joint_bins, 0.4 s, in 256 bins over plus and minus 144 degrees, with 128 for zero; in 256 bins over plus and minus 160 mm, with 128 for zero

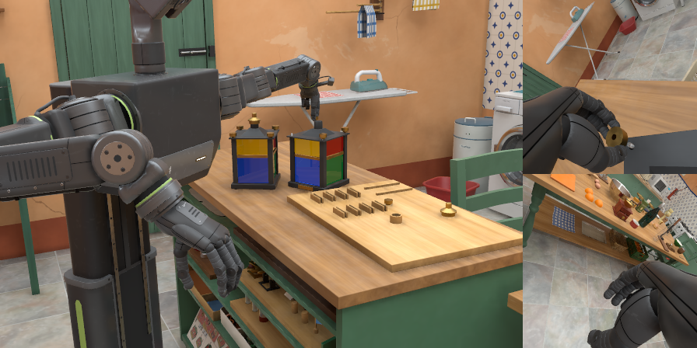R joints 111 96 -106 128 -97 59 -166, 416 -342 227, 0 0 -100, 94 34 0, 40, tips 13 13 104, 18 66 105, 3 66 106, -10 66 102, -23 68 92. L joints 99 112 -82 34 55 -65 34, -5 893 223, 0 0 -100, 33 -95 0, 16, tips 13 -25 104, 20 -55 105, 5 -52 105, -8 -36 47, -18 -35 43. Torso joints 786. Base. Camera 848 -928 572, -49 83 -26, 87 50 -3

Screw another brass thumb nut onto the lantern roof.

128 128 128 128 128 128 128 128 128 128 128 128 128 128 128 128 128 128 128 128 128 128 128 131 128 124 127 129 130 128 5 128 128 128 128 128 128 128 128 128 128 128 128 128 128 128 128 128 128 128
